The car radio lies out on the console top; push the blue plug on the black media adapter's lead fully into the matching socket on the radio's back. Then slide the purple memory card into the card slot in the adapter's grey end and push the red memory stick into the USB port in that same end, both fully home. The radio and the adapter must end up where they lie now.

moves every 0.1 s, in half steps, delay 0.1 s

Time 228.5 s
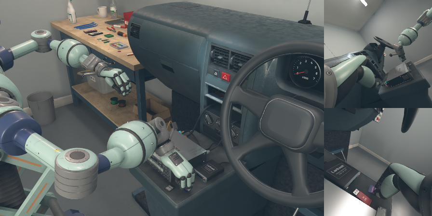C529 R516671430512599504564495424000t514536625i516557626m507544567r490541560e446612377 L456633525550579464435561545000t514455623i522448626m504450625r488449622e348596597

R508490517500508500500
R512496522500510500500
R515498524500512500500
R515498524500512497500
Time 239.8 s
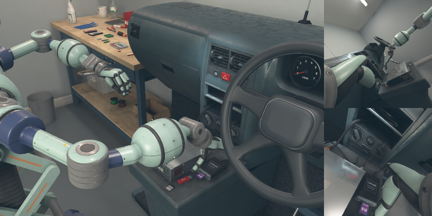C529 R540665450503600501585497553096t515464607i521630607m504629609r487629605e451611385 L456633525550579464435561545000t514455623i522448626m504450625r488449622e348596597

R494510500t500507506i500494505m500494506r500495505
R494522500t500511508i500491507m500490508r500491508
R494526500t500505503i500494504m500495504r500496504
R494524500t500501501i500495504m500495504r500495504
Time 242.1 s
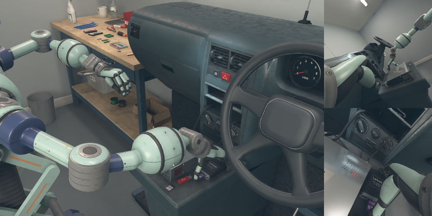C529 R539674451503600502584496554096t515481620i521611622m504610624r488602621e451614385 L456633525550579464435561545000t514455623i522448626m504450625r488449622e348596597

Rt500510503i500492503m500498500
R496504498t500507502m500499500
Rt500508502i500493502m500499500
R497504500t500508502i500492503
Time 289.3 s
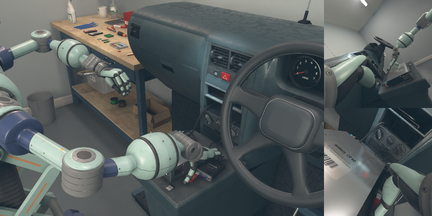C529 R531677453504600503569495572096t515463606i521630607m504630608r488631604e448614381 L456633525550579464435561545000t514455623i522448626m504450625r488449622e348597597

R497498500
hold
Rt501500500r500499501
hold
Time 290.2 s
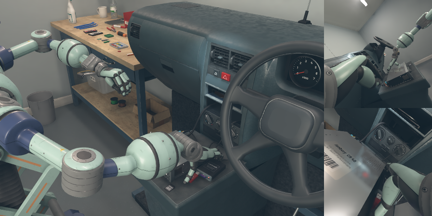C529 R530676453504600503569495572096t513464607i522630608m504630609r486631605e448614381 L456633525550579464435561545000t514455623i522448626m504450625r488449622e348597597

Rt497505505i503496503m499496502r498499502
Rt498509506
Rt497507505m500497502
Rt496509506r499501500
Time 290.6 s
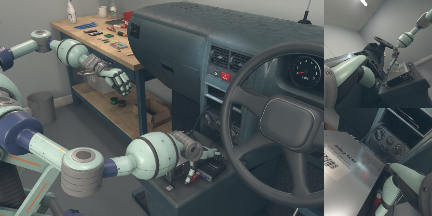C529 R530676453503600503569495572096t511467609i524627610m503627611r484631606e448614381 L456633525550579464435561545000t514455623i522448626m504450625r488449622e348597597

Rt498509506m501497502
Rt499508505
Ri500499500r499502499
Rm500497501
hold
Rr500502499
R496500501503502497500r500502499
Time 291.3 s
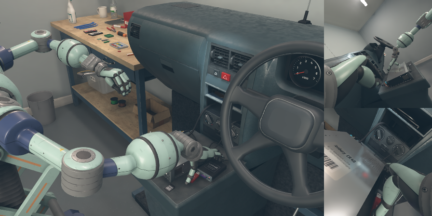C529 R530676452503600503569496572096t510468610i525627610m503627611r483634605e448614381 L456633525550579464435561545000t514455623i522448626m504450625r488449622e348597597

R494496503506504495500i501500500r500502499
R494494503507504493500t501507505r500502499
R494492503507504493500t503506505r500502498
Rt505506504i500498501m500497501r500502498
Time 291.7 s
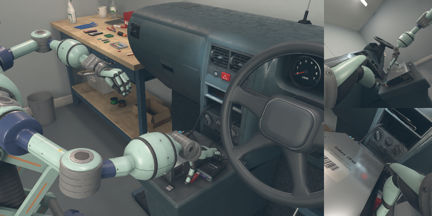C529 R530675453506600506571491570096t507469611i525627610m503627611r483637604e447613379 L456633524550579464435561545000t514455623i522448626m504450625r488449622e348597597

R496498501503502497500m499497501r500502499
Rt504505503i500499501r500501500
Rr500501500
Rr500502498
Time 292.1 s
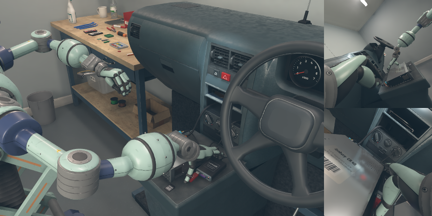C529 R530675453508599507572489569096t510469611i525626611m502627611r483640601e447613378 L456633525550579464435561545000t514455623i522448626m504450625r488449622e348597597

hold
Rt496504503m502498502r500502498
Rt497507505m502498503
hold
Rt500507505i501499501r500501500
Ri501498501
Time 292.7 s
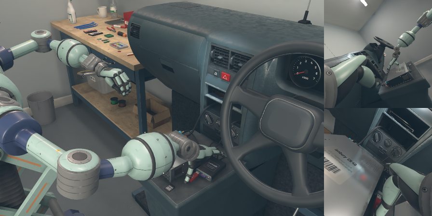C529 R530674453507599507572490569096t508470613i526626611m504627613r483643600e447613378 L456633525550579464435561545000t514455623i522448626m504450625r488449622e348597597

Ri501497502m500498502r500501499
Rt501507504r500502498
hold
R499502499t501507504
Rt501507504i500499500
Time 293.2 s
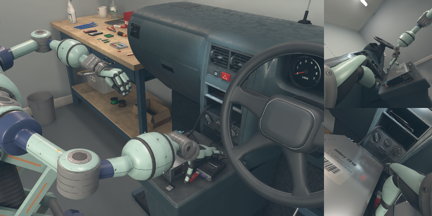C529 R530674453507599507572490569096t509470612i526623612m503627614r482645598e447613378 L456633525550579464435561545000t514455623i522448626m504450625r488449622e348597597

Rt501507504m499498501
hold
Rt502507504i501500500m499499501
Ri501499501
R497498500503500497500t502506504i502499501
R497496500503502497500i501498501m500499501
R497496500504502496500
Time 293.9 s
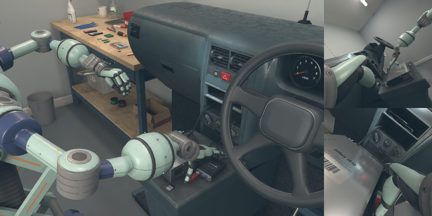C529 R530674453508599508572489568096t509471613i527623612m502628614r483645598e447613378 L456634525550579464435561545000t514455623i522448626m504450625r488449622e348597597

R496494501503502494500
Rt502505503i501500500m499499501
Ri501498501
Rt500504503i501497501
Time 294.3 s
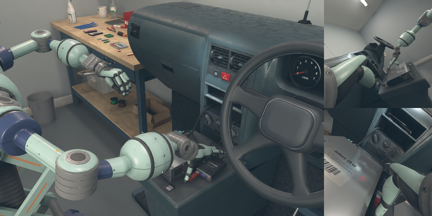C529 R530674454510599508573487567096t510472614i528622613m502629615r483645598e446613377 L456633525550579464435561545000t514455623i522448626m504450625r488449622e348597597

Rt499505503
Ri501498501m500499501
Rt499506503i502499501
Rt488510504i502505496m503496505
Rt489515506i502504496m502488505
Rt492513505
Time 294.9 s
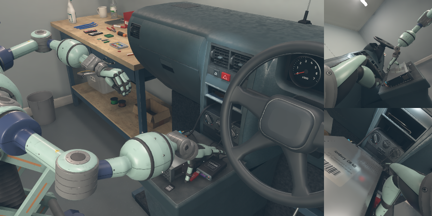C529 R529673454510599508573487567096t502476616i530623611m503630616r483645598e446613377 L456633525550579464435561545000t514455623i522448626m504450625r488449622e348597597

Rt501509505i500504496m499488504
Rt505509504i498510493m498490503
Rt505509505
Rt505508504i498507496m498490504
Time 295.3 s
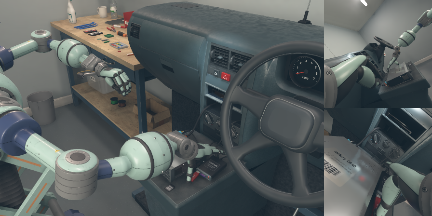C529 R530673454510599508573487567096t503476616i529632604m502628616r483645598e446613377 L456633525550579464435561545000t514455623i522448626m504450625r488449622e348597597

Ri500504498
Rt504509505i500504498m499491504
Rt504509505i500504497
Rt504509505m499491503
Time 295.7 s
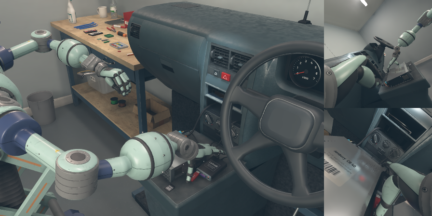C529 R530673454510599508573487568096t505475616i529638601m500628616r483645598e446613377 L456633525550579464435561545000t514455623i522448626m504450625r488449622e348597597

Rt504509505i500501499
Rt504509505
Rm500492503
Rt505509504m500492503
R497502500503502500500
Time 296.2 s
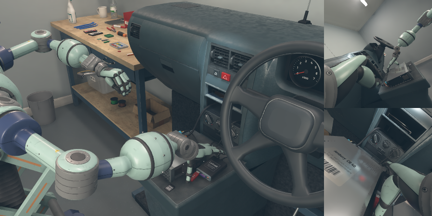C529 R530673453510599508573487568096t506475617i529639600m499627616r483645598e446613377 L456633525550579464435561545000t514455623i522448626m504450625r488449622e348597597

R494500503501506501500m499492503
R493498504500508500500t503509505
R494498503500506500500
Rt500509505m501493503
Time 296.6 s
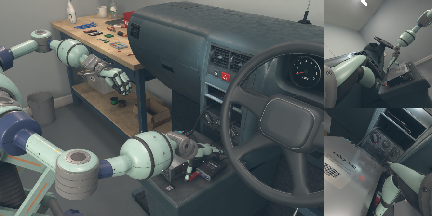C529 R529673454509599507575488565096t508476617i529639600m498627616r483645598e446613378 L456634525550579464435561545000t514455623i522448626m504450625r488449622e348597597

Rt500508504
hold
Rt499508503
hold
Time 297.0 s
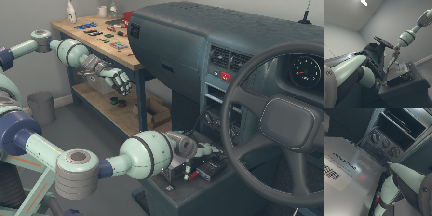C529 R529673454509599507576488564096t508476617i529639600m499627616r483645598e446613378 L456633525550579464435561545000t514455623i522448626m504450625r488449622e348597597

Rt488514503m505493505
Rt489519505m505489505
Rt493518506
Rt503514507m499487505
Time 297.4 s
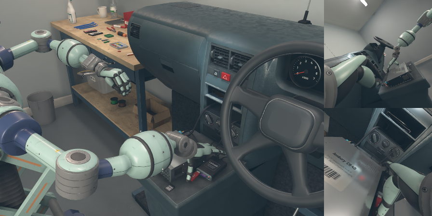C529 R529673454509599507576488564096t499479616i529639600m503629616r483645598e446613377 L456633525550579464435561545000t514455623i522448626m504450625r488449622e348597597

Rt507512507m497487505
R497500500501500499500t507512506m496486505
R497500500
hold
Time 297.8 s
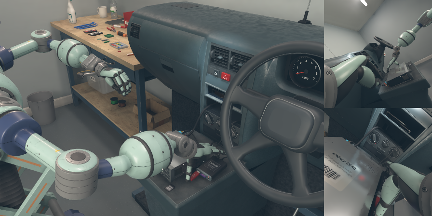C529 R529673454509599508576488564096t504479618i529639600m499628616r483645598e446613377 L456633525550579464435561545000t514455623i522448626m504450625r488449622e348597597

Rm500487505
Rt502513506
Rt503513506m499488505
hold
Rm499487505
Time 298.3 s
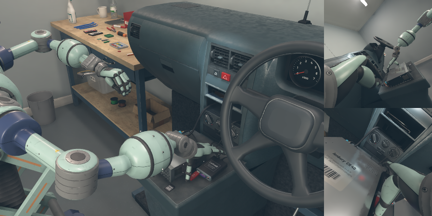C529 R529673454509599508575488565096t506479618i529639600m498628616r483645598e446613377 L456633525550579464435561545000t514455623i522448626m504450625r488449622e348597597

hold
Rt491514503m506489505
Rt491515504m507488506
Rm505488505
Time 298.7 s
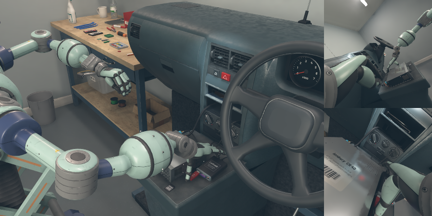C529 R529673454509599508576488564096t501479617i529639600m502629616r483645598e446613377 L456633525550579464435561545000t514455623i522448626m504450625r488449622e348597597

Rt500513505m499487505
Rt504512506m497487505
Rt506512506m496488505
hold
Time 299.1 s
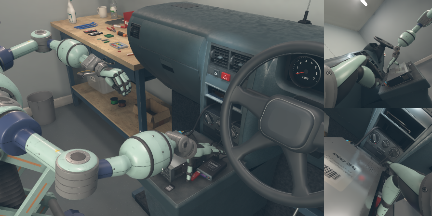C529 R529673454509599508576488564096t502479618i529639600m501628617r483645598e446613377 L456633525550579464435561545000t514455623i522448626m504450625r488449622e348597597

Rt504513506
Rm499488505
Rt504513506
hold
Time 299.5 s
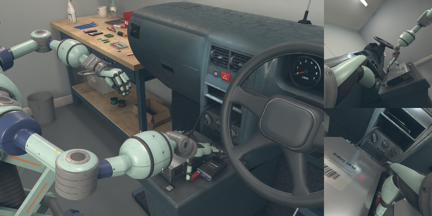C529 R529673454509599507575488565096t504479618i529639600m498628617r483645598e446613377 L456633525550579464435561545000t514455623i522448626m504450625r488449622e348597597

Rt504512505
Rm500488504
Rt492513503m506487505
Rt492514504
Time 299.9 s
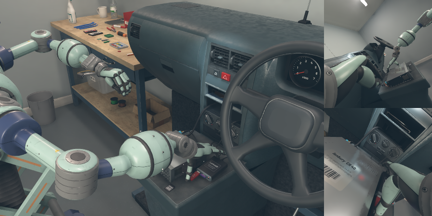C529 R529673454509599508575488565096t504479617i529639600m499628617r483645598e446613377 L456633525550579464435561545000t514455623i522448626m504450625r488449622e348597597

Rm504488505
Rt500514506m499488505
Rt504513506m497488505
Rt505513506m497488505
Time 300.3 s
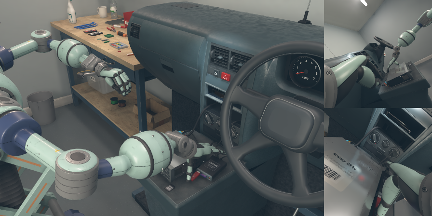C529 R529673454509599508576488564096t500479617i529639600m502628617r483645598e446613377 L456633525550579464435561545000t514455623i522448626m504450625r488449622e348597597

Rm497488505
Rt504513506
hold
hold
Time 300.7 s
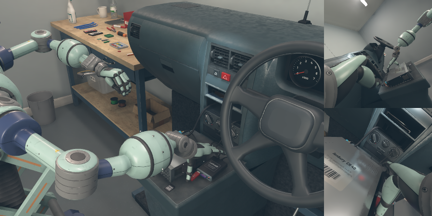C529 R529673454509599507575488565096t502479618i529639600m499628617r483645598e446613377 L456633525550579464435561545000t514455623i522448626m504450625r488449622e348597597

Rt493504500m505493505r500498502
Rt494512503m505487505r502490510
Rr503489510
Rt502512505m500489504r502489510
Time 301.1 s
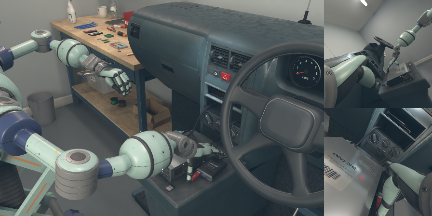C529 R529673454509599508576488564096t498478616i529639600m504627618r484639604e446613377 L456634525550579464435561545000t514455623i522448626m504450625r488449622e348597597

Rt505511506m498490504r500488509
Rt506511506m497490504r498488508
Rt506510506r498487508
Rt504511506m499491504r497487507
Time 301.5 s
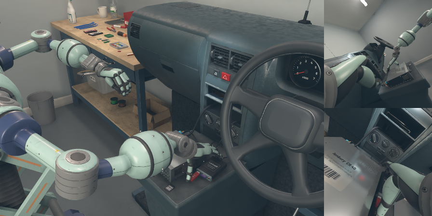C529 R529673454509599507575488564096t502477616i529639600m501626618r483627613e446613377 L456633525550579464435561545000t514455623i522448626m504450625r488449622e348597597

Rr498487507
Rt500514505m501494502r498487507
Rt499514506r500487506
Rt498515506r501489505
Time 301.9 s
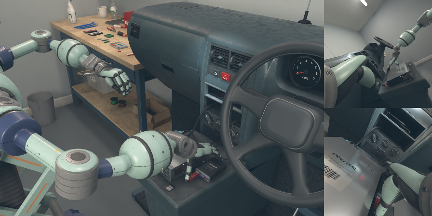C529 R529673454509599507575488564096t505475616i529639600m500624619r480623616e446613377 L456633525550579464435561545000t514455623i522448626m504450625r488449622e348597597

Rm501495502
R496502501501502499500r501491505
R496502501501504499500
R496502501503504497500r502491505
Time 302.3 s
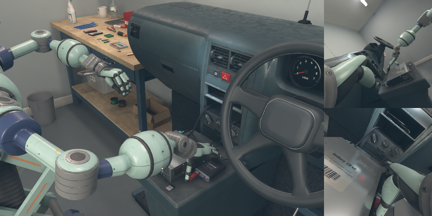C529 R529673454510599507576488563096t503475616i529639600m500624619r481623616e446613377 L456633525550579464435561545000t514455623i522448626m504450625r488449622e348597597

R496502501506502495500m500495502r502490505
R497504500507500493500t501515507
R497506500507500493500t502515507r501491504
Rm499497501
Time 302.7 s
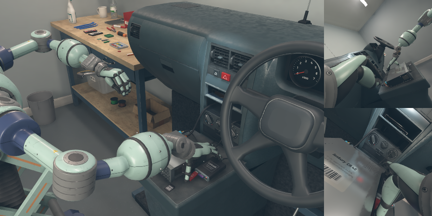C529 R529672454514598511576482562096t502475615i529639600m500623620r481623616e445612376 L456633525550579464435561545000t514455623i522448626m504450625r488449622e348597597

Rt502515507r501492504
Rt503515507
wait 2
R497508500t494513504m504486504r500489505
hold
Rt495514505m503488504
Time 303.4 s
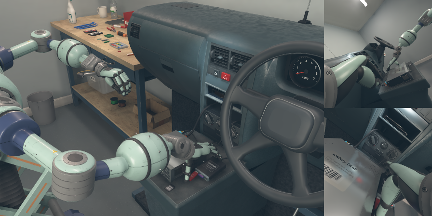C529 R529672455514598511576482562096t500474614i529639600m501621620r481622616e445613376 L456633525550579464435561545000t514455623i522448626m504450625r488449622e348597597

Rt499516507m501491503r499492504
Rt501516508m501492503
hold
Rt502515508m500492503
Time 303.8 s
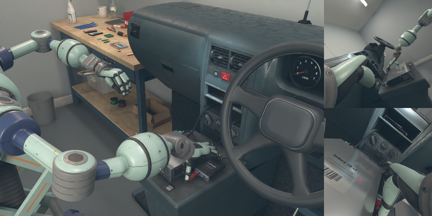C529 R529673455514598511576482562096t499473613i529639600m502621621r481621617e445613376 L456633525550579464435561545000t514455623i522448626m504450625r488449622e348597597

Rt501514507m500491503
Rt502514507
hold
hold
